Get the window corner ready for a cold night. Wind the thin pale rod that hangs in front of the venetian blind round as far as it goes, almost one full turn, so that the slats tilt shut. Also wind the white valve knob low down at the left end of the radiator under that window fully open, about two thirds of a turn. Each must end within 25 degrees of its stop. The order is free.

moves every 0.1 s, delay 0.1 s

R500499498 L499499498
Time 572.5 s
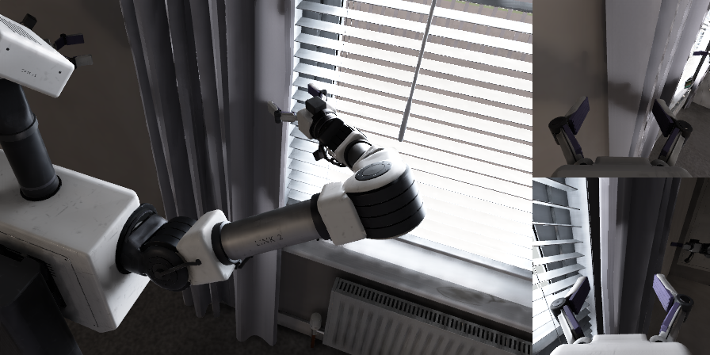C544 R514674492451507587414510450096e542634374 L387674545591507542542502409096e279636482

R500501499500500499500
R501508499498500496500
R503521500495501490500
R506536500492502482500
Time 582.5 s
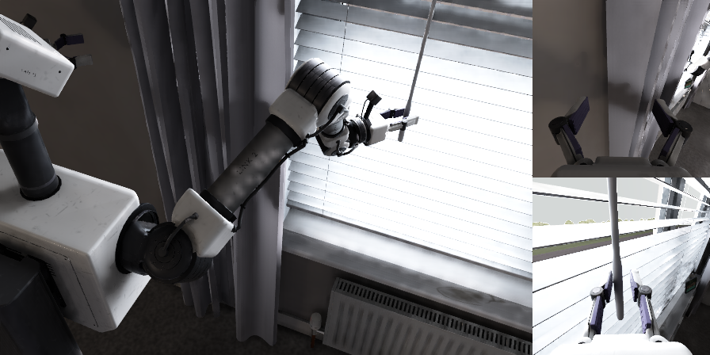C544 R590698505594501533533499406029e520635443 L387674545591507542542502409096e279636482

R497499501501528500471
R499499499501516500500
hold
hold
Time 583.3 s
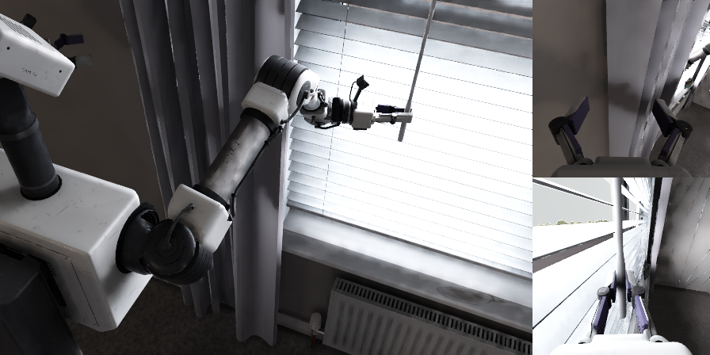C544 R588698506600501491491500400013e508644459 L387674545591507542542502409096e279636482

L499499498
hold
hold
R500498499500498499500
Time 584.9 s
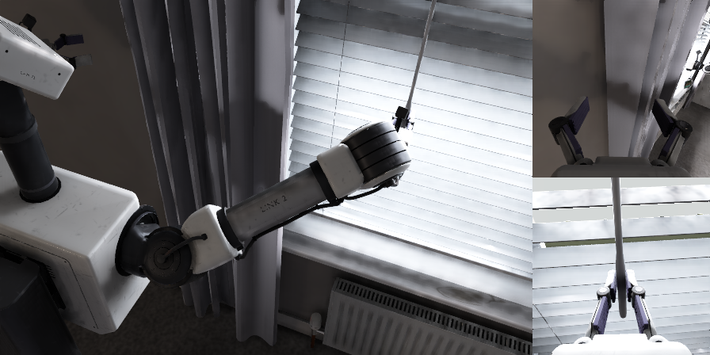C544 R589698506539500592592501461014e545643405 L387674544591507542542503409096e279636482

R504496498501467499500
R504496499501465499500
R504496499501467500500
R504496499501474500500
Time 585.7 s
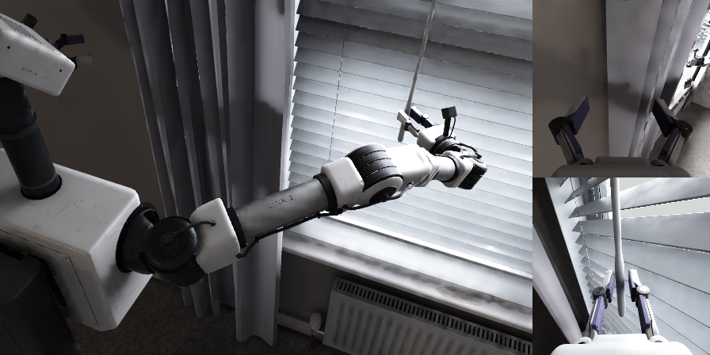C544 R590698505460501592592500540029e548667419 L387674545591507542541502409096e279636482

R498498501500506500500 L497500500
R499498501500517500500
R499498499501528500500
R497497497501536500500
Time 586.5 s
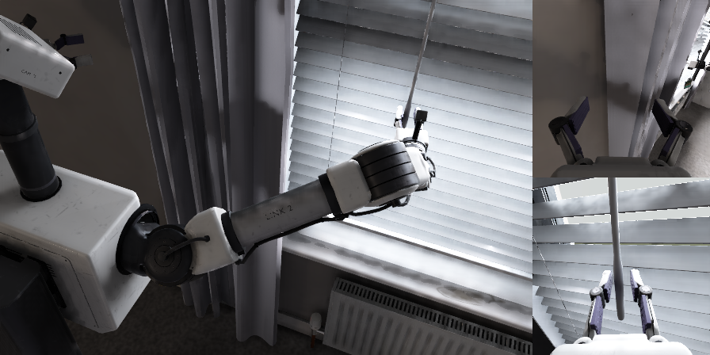C544 R589697505527498596596500473029e546644402 L387674544591507542542502409096e279636482

R499501501499539500500
R499500500499543500500
R499499499499546499500
R499498499499548499500
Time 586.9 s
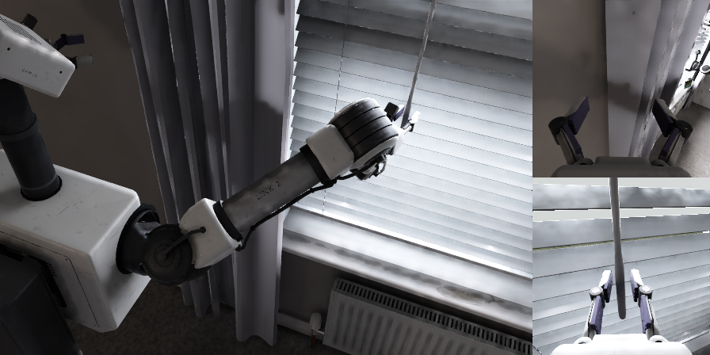C544 R589698506568500573573501432029e537636419 L387674545591507542542502409096e279636482

R498498500500549499500
R497498501501547499500
R496499502501538499500
R497499501501528500471
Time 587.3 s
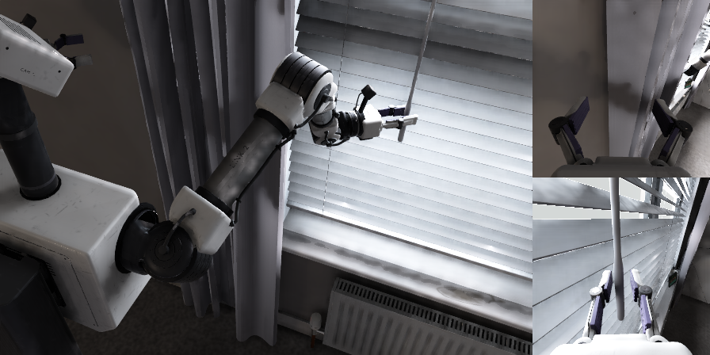C544 R589698506599500510510499401029e511640455 L387674545591507542542502409096e279636482

R499499499501515500500
hold
hold
R500499499 L500499498
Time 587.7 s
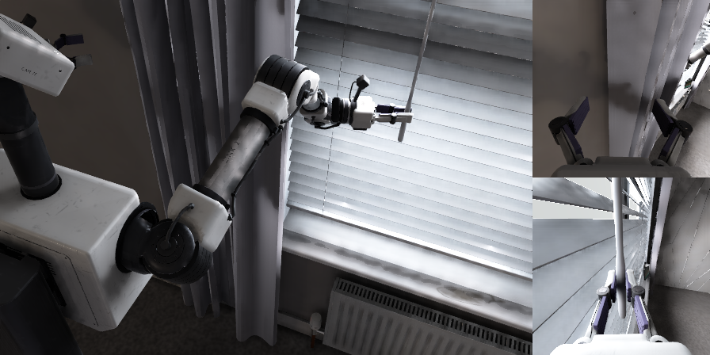C544 R588698506600500492492499400013e508644459 L387674545591507542542502409096e278637481

hold
hold
hold
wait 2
R500498499
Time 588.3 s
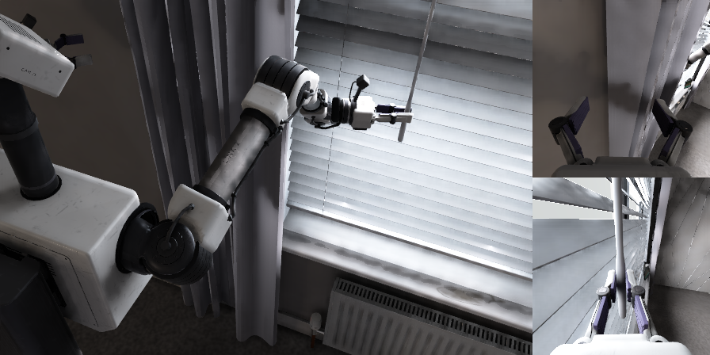C544 R588698506600500491491500400013e508644459 L387674545591507542542502409096e279636482

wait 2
R500498499500491499500
R500498498500481499500
R501498497500473500500
R502498497500468500500 L499499498
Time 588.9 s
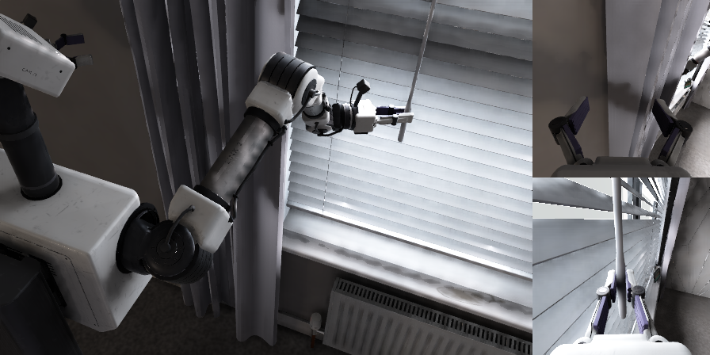C544 R588698506600499510510500400014e510640455 L387674545591507542542502409096e279636482

R502498497500465500500
R502498497499464500500
R502498498499465500500
R502497498500465500500
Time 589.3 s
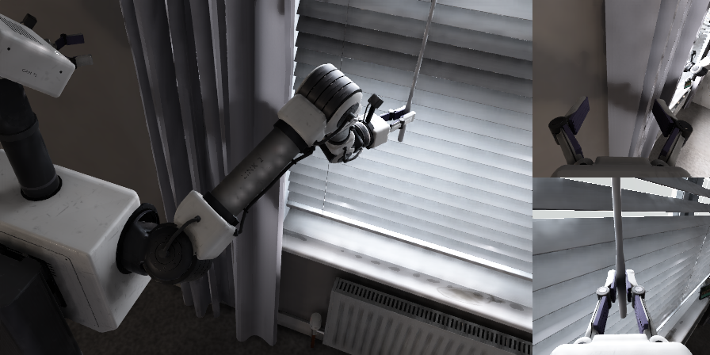C544 R588698506581500558558500419014e527634434 L387674545591507542542502409096e279636482

R502497499500465500500
R502497499501465500500
R502496499501466499500
R502496498501467499500
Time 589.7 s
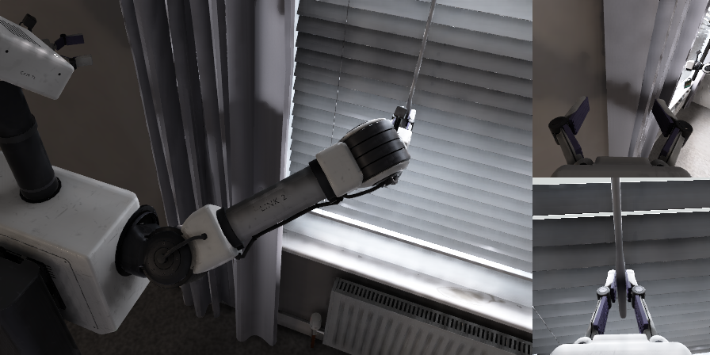C544 R589698506540500592592501460014e543641407 L387674544591507542542503409096e279636482

R502496498501468499500
R503496499501468499500 L496500500
R502496499501472499500
R502496500501478500500
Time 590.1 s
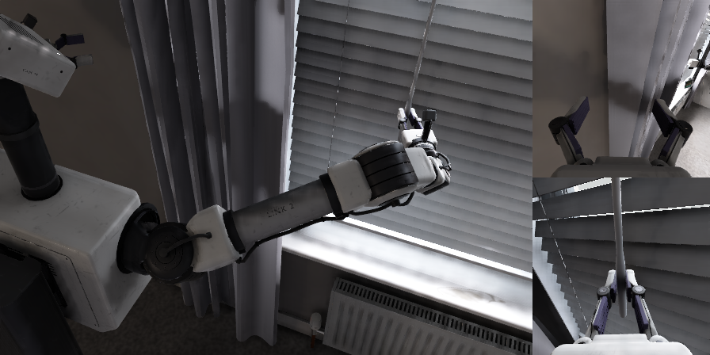C544 R589698506491501600600500509013e548651404 L387674545591507542542502409096e279636482

R502497499501483500500
R503497498501486500500
R503497498501489500500
R502497499501491500500
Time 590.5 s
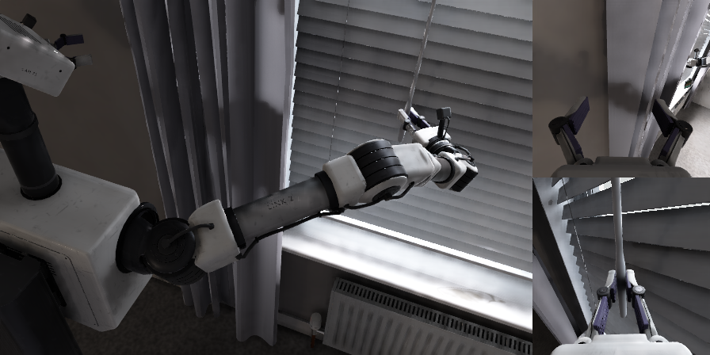C544 R589698506465501594594500535014e548663417 L387674545591507542542502409096e278637482

R502497499501495500500 L500499498
R502497498501498500500
hold
hold
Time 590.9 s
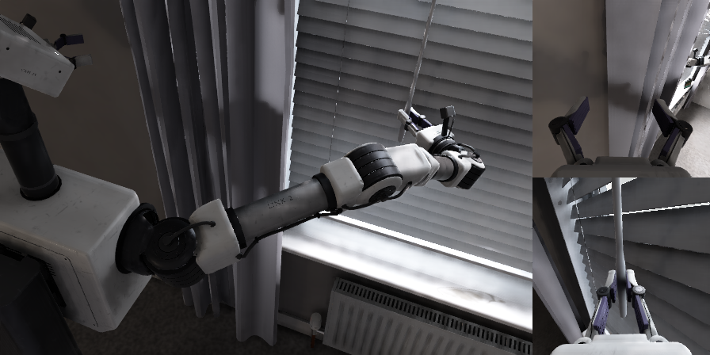C544 R589698506460501592592500540014e548667420 L387674545591507542542502409096e279636482

R499499499500500500500 L500499498
hold
hold
R500499498
R499499499
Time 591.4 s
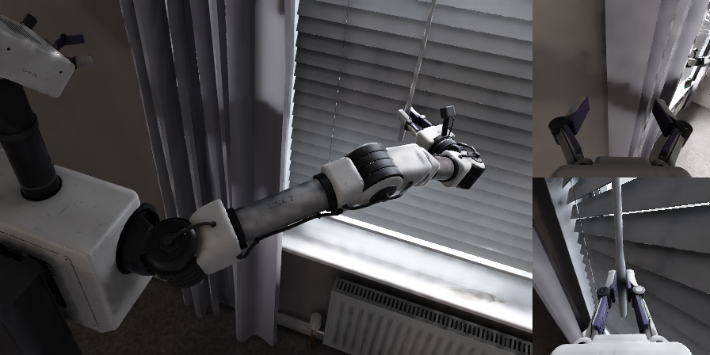C544 R589698506460501592592500540013e548666420 L387674545591507542542502409096e279636482

hold
hold
hold
hold
R498499500500500500520
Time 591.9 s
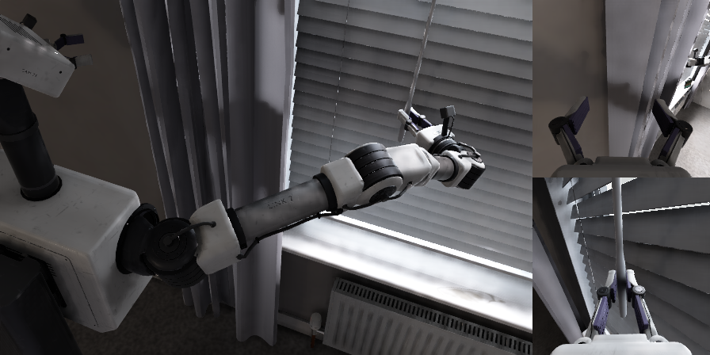C544 R589698506460501592592500540013e548666420 L387674545591507542542502409096e279636482

hold
hold
hold
R501498492500502500500
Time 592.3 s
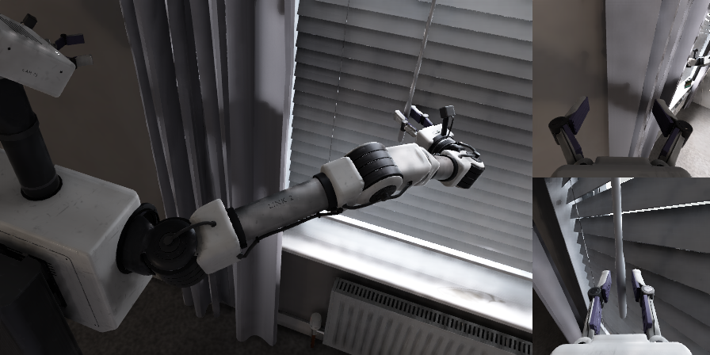C544 R589699506460501592592500540034e548666420 L387674545591507542542502409096e279636482

R506498482500504500500
R507503470499509499500
R500511461497515499500
R487521460494520499530
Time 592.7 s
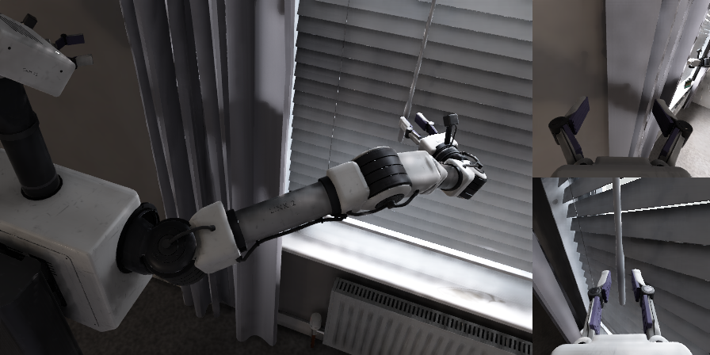C544 R592700498470502595595500530034e550662412 L387674545591507542542502409096e279636482

R471530464492523498500
R463533474491521498500
R465529485492515500500
R472525492493512500500
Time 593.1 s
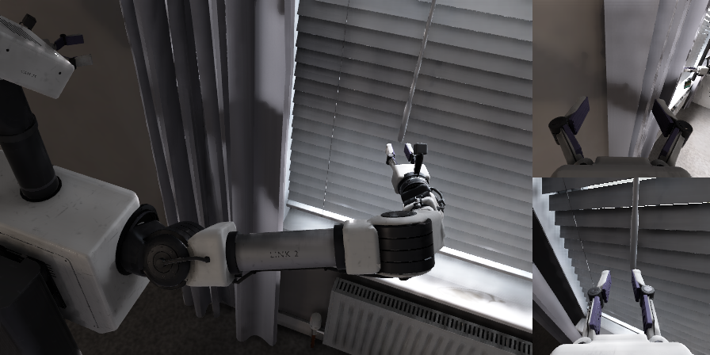C544 R579713485502512599600500498034e552664370 L387674544591507542542503409096e279636482

R474523494494511500500
R472522495494510501500
R472521495495509501500
R474520495495509501500
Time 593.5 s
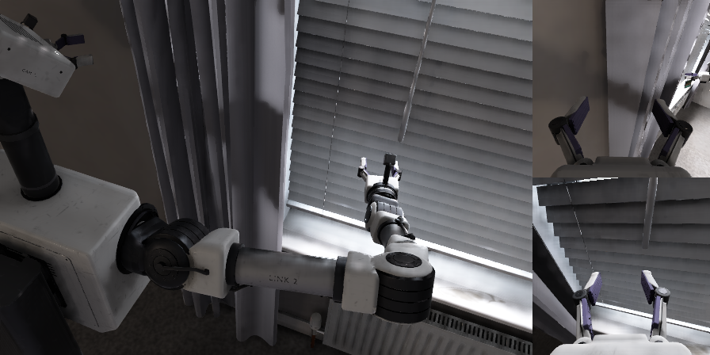C544 R569723483517520597599501483064e552672363 L387674545591507542542502409096e279636482

R474521496495510501500
R469527498493513501500 L498500500
R460537500491517502500
R455543503490519504500
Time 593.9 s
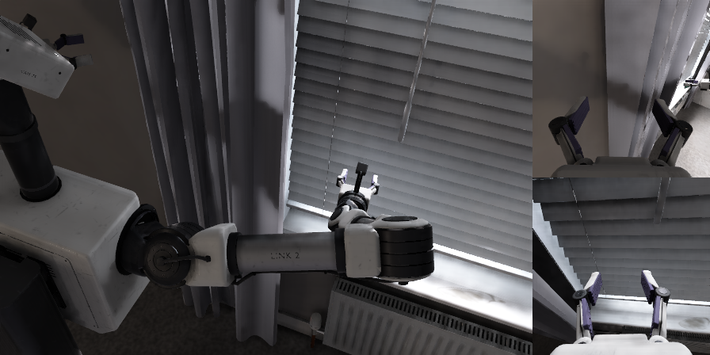C544 R556734482534529590594501465064e552657387 L387674544591507542542503409096e279636482

R454544506491519504500
R455543508491520504500
R457543509491520505500
R459543511491521506500
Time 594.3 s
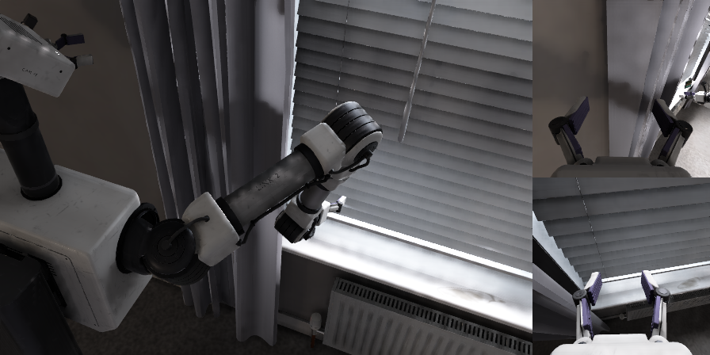C544 R540751485551541576583500444064e538653432 L387674545590507542542502409096e279636482

R460545514491523508500
R466541515493522508500
R475532513495518507500
R485521508496512505500
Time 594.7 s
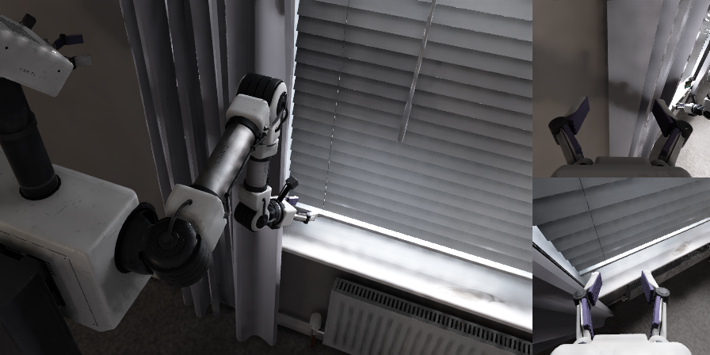C544 R525770491566555551561500421064e492662473 L386674545591507542542502409096e279636482

R494509503498506503500
hold
hold
R500499500
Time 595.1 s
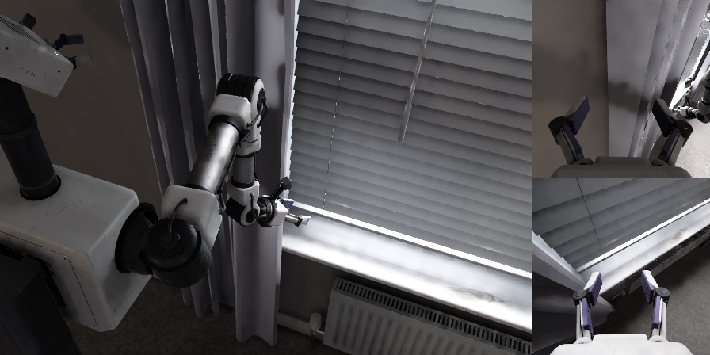C544 R523772491568557547557500418064e486663475 L387674545591507542542502409096e279636482

hold
hold
R501501499
R501503499 L501502497
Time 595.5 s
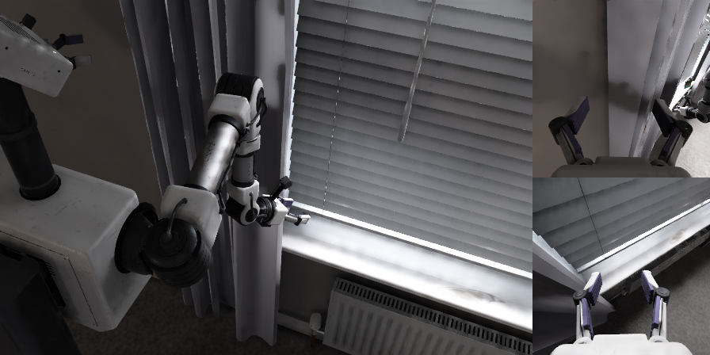C544 R523772492568557547557499418064e486663475 L386674545591507542542502409096e279636482

R501506499e501506500 L501505497e503504502
R500509499e501510499 L500509498e503508501
R500512499e501513499 L500512499e503512501
R500515499e501516499 L500515498e504514501
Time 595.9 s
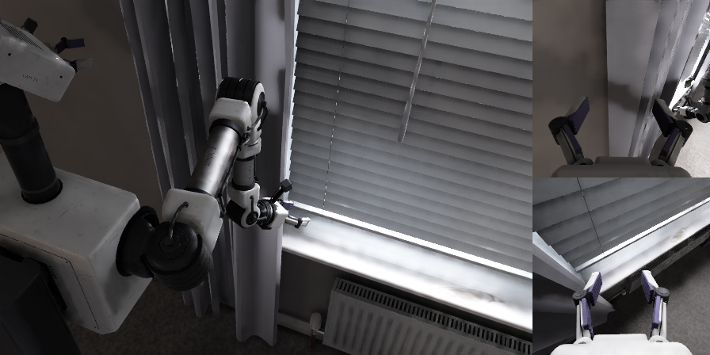C544 R523776492567557547557500418064e486667475 L387678545591507542542502409096e279640482

R501519499e501520500 L501519498e503517501
R501522499e501523500 L501521498e503520502
R500525498e501526500 L500525498e503522503
R500528498e502529501 L500527498e502523505
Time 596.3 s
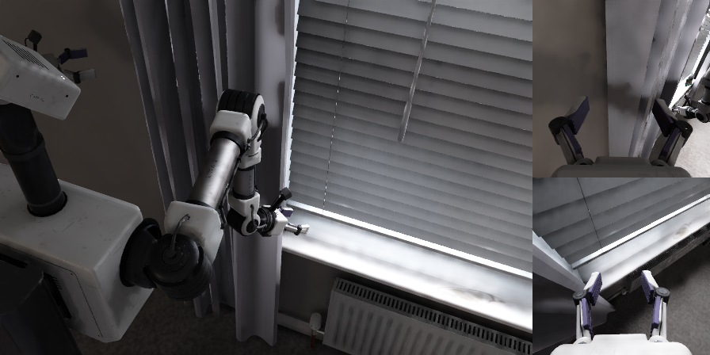C544 R523785492567557547557500418064e487676475 L387687545591507542542502409096e279649482

R500525499e502526501 L500524498e503520504
R501521499e501522500 L501520498e503518502
R500521499e501522500 L501520497e503519502
R500520498e500521500 L500520497e503519501
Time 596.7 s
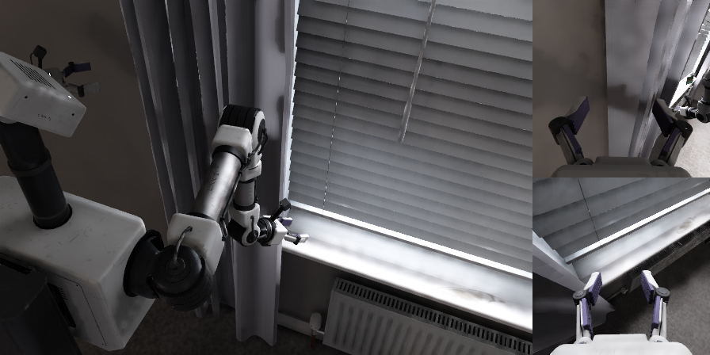C544 R523794492568557547557500418064e487684475 L387696545591507542542502409096e279656483

R500520499e501521500 L500520498e503518502
R500519499e501520500 L500519498e503517502
R501519499e501520500 L500518498e503516502
R501517499e501518500 L501516498e503515501
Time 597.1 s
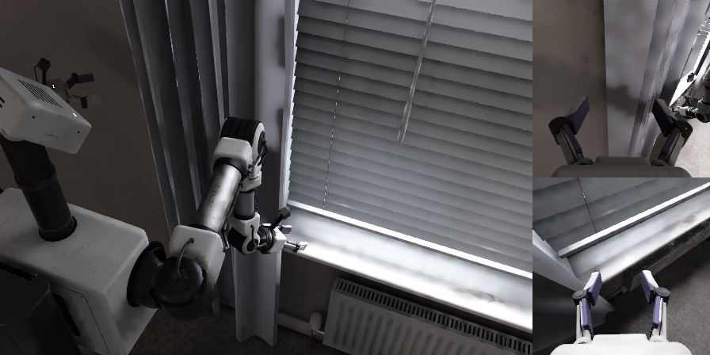C544 R523803492567557547557500418064e487693476 L387705545591507542542502409096e279665483

R500517499e500518499 L501516498e504516501
R500520498e500521500 L500520498e503519501
R500521499e501522500 L500520498e503519502
R500521499e501521500 L500520498e503518502
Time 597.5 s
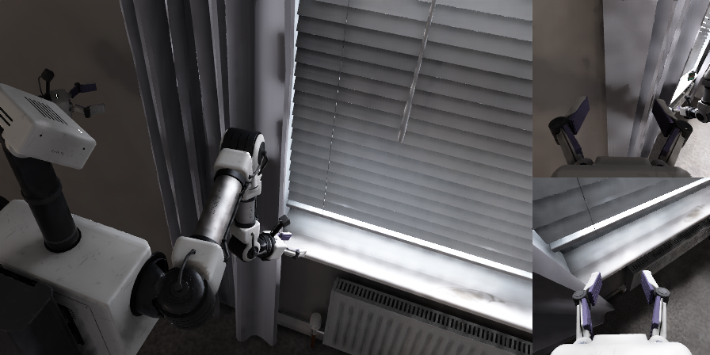C544 R523811492567557547557500418064e487701475 L387713545591507542542502409096e279673483

R500518499e501519500 L500518498e503517501
R500518499e501519500 L500518498e503517502
R500517499e501518500 L500517498e503515502
R501517499e501518500 L500516498e504515502
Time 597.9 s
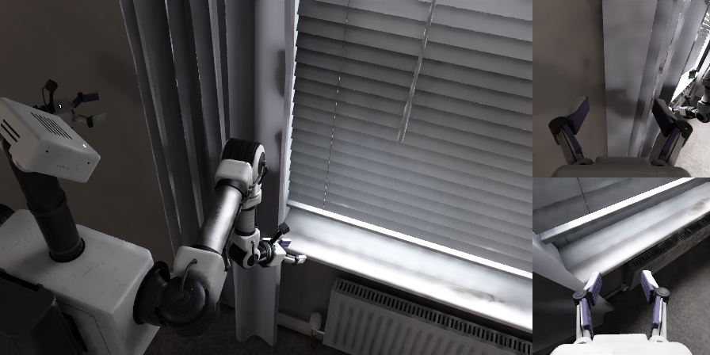C544 R523820492567557547557500418064e487711476 L387722545591507542542502409096e279683483

R501517499e501517499 L501516498e504515501
R500520499e501520500 L501519498e504518501
R500521499e500522500 L500520498e503519501
R500520499e501521500 L500520499e502519502
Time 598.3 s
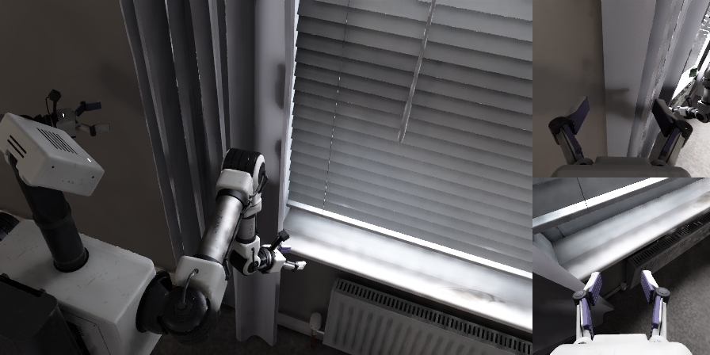C544 R523828492567557547557500418064e487719475 L387730545591507542542502409096e279691483

R500519499e501520500 L500519499e503518502
R500520499e501520500 L500519498e503518501
R500520499e501520500 L500519498e503518501
R500520499e501520500 L500519498e503518501
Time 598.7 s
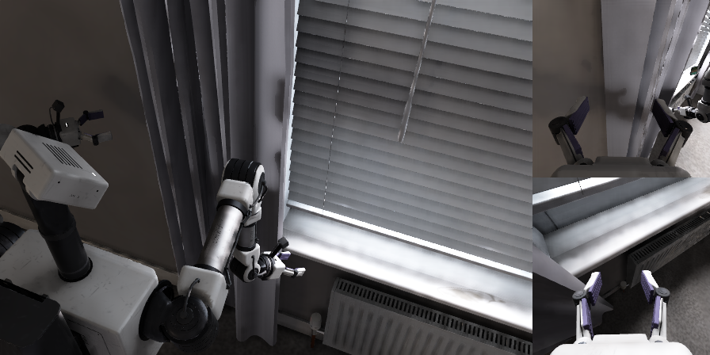C544 R523836492567557547557500418064e487727476 L387739545591507542542502409096e279699483

R500519499e501519500 L500518498e503517501
R501519499e501519500 L501518498e503517502
R501520499e501520500 L501520498e503518502
R500521499e501522500 L500521498e503520502
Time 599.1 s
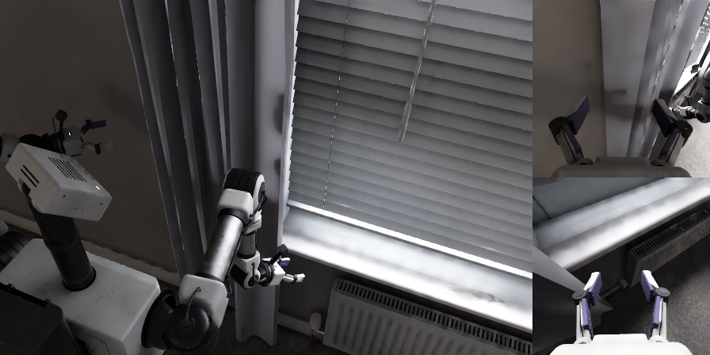C544 R523845492567557547557500418064e487736475 L387747545591507542542502409096e279707483

R500519499e500520500 L500519499e502518501
R500518499e501519500 L500518499e503518501
R500521499e501521500 L500520498e503519501
R500521499e501521500 L500520498e502519501
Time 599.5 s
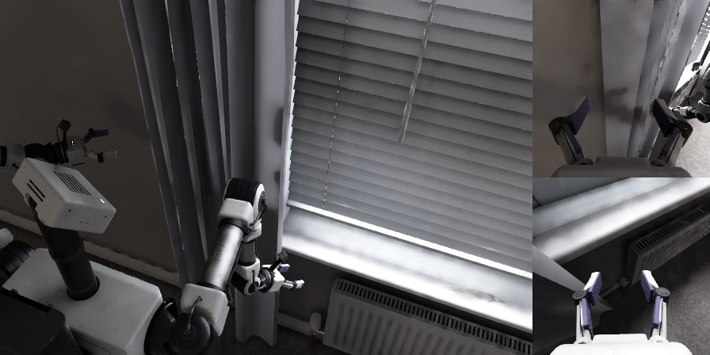C544 R523853492567557547557500418064e487744475 L387755545591507542542502409096e279716483

R500520499e501521500 L500519498e503518502
R500518499e501519500 L500518498e503517501
R500518499e501518499 L501517498e503517501
R500520499e501520499 L501519499e503518501
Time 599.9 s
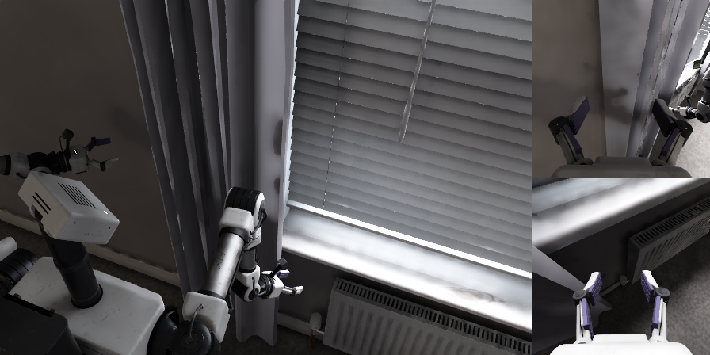C544 R523861492567557547557500418064e487752475 L387763545591507542542502409096e279724483

R501521499e501522500 L500520499e503520501
R501519500e501520499 L500519498e502520501
R500515500e500516499 L500515498e502517499
R500512499e499513499 L500512498e502514499
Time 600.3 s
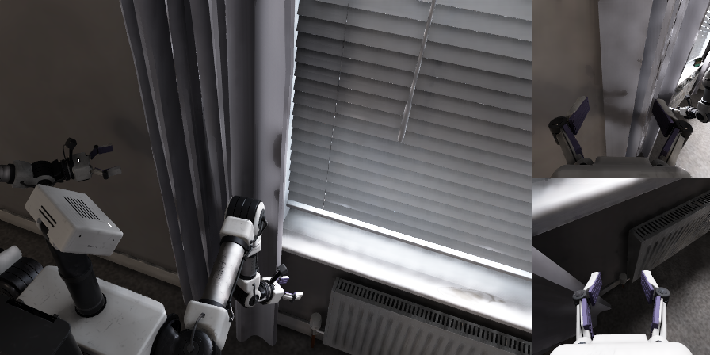C544 R523869492567557547557500418064e487760475 L387771545591507542542502409096e279733482

R500509499e500510499 L500509499e503509500
R500506499 L500506499e503505501
R500503499
L500500498
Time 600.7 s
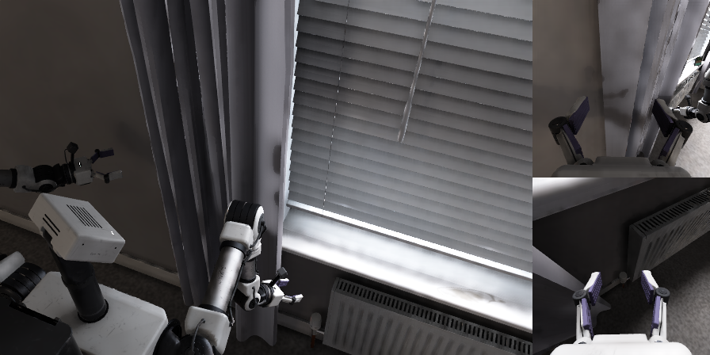C544 R523872492568557547557500418064e486763475 L387774545591507542542502409096e279736482

hold
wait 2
R500501499 L501501499
R500504499e501505500 L500504498e503502502
R500509500e501510500 L500508498e502508501
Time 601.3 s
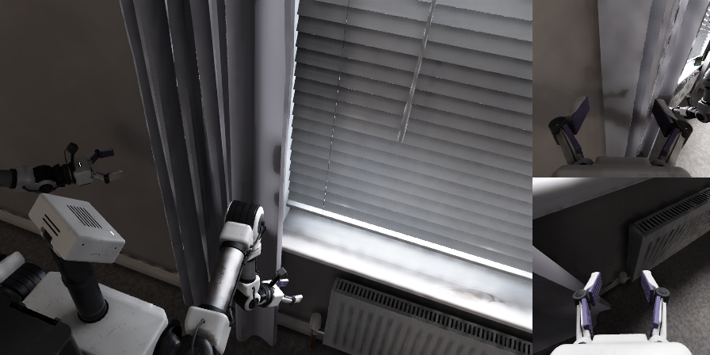C544 R523872492568557547557500418064e486763475 L387774545591507542542502409096e279736482

R500514500e501515500 L500513499e502513501
R500518500e501519500 L500517499e503516501
R501522499e502523500 L501522498e502520503
R501526499e503527500 L500526498e502522504
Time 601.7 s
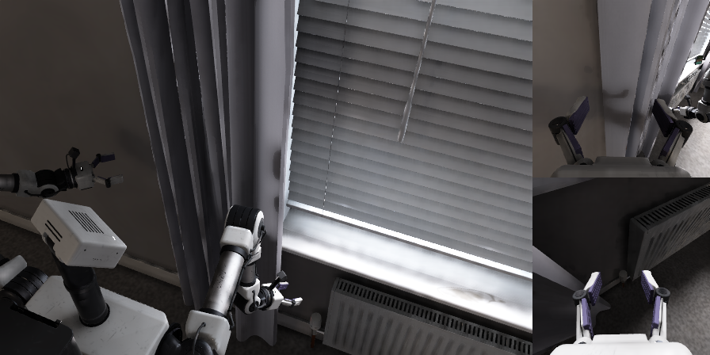C544 R523879492567557547557500418064e487771475 L387781545591507542542502409096e279743482

R500523499e502524500 L500522499e502520503
R500520500e500521500 L500519499e502518501
R500519499e500520500 L500518498e503518501
R500519499e501520500 L501519498e503518501
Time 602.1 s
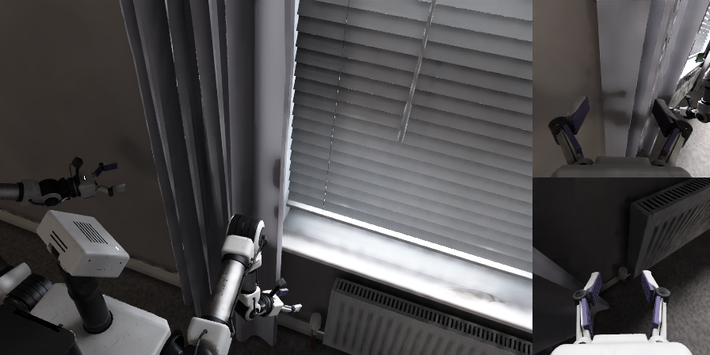C544 R523888492568557547557500418064e487781475 L387791545591507542542502409096e279752483

R500520499e501521500 L501519499e503519501
R500523499e501524500 L500523499e502522502
R500522500e501523500 L500522499e501521502
R500520500e501521500 L500520498e502520501
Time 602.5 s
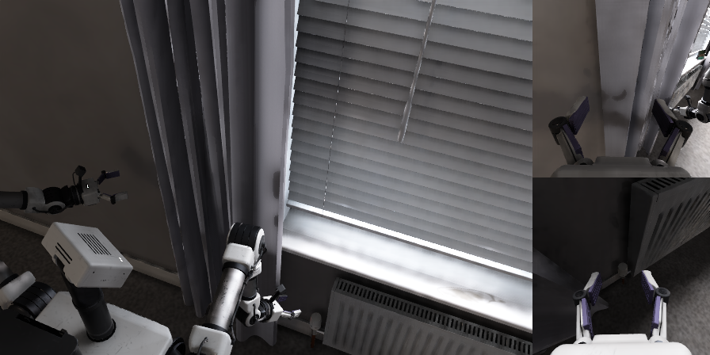C544 R523896492567557547557500418064e487787475 L387798545591507542542502409096e279759483

R500519499e501520500 L500518498e502518500
R500519499e501520500 L500518499e502518501
R500519499e501520500 L500518499e502518501
R500519500e501520500 L500519499e502518501
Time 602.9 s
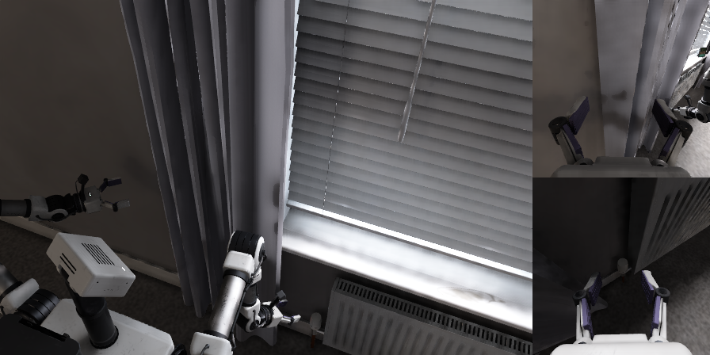C544 R523906492567557547557500418064e487798475 L387808545591507542542502409096e279770483

R500519500e501520500 L500519498e502518501
R500519500e501520500 L500518499e502517501
R500519499e501520500 L501518499e503517501
R500520499e501520499 L501519499e503519501
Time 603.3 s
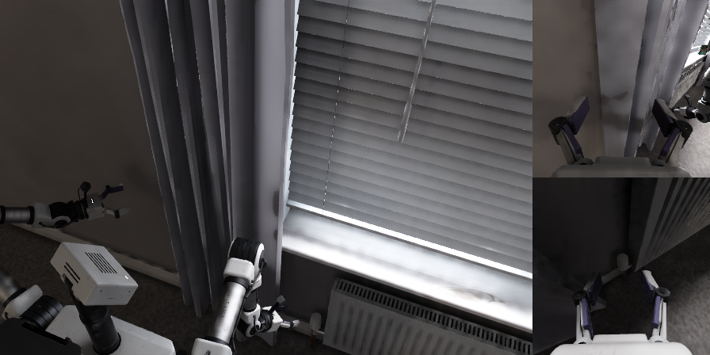C544 R523913492567557547557500418064e487804476 L387815545591507542542502409096e279776483

R500522499e501522500 L500521498e502521501
R500520500e501521500 L500519499e501520501
R500519500e501520500 L500519499e502519501
R500520499e501521500 L500520499e502520501
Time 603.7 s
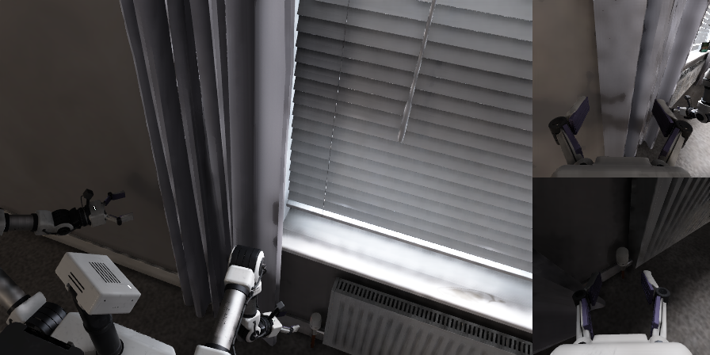C544 R523922492567557547557500418064e487814475 L387824545591507542542502409096e279786483

R500521499e501522500 L500521499e502521501
R500521499e501522500 L500521499e502521501
R500519500e501520499 L500518498e502519500
R500515500e500516499 L500514498e502516499
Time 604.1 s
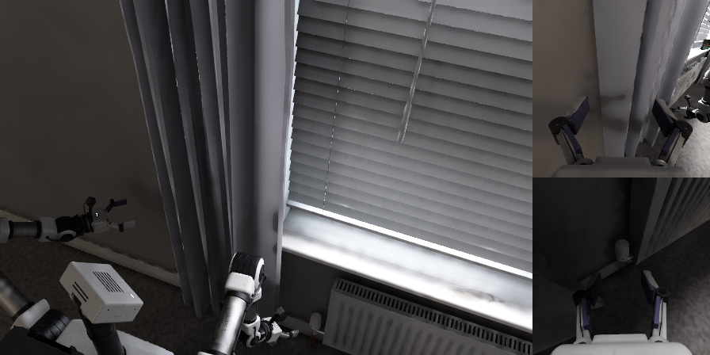C544 R523930491567557547557500418064e487821475 L387832545591507542542502409096e279793483

R500510500e500511499 L500509499e502512499
R500505500 L500505499e503506499
hold
hold
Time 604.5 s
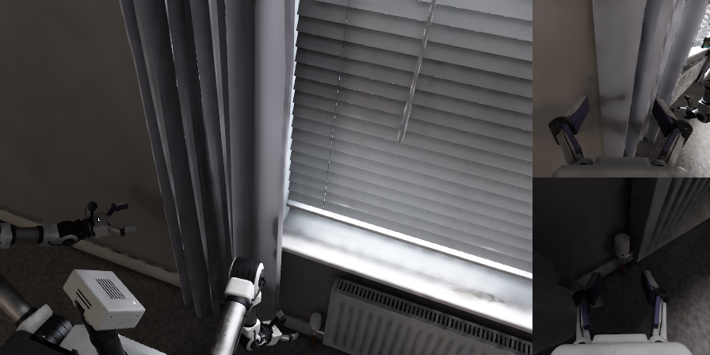C544 R523935492568557547557500418064e486826475 L387837545591507542542502409096e279799482

R502501500500500501503
R509500505498500504503
R518499510495500508496
R528500517492501512500
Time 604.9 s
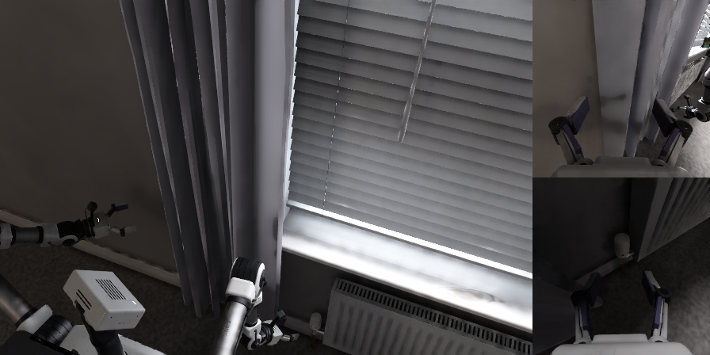C544 R525935493565560545557500418067e491823473 L387837545591507542542502409096e279799482

R533504521490502515500
R534509523490505516500
R531514522491510515500
R524517519494515513500
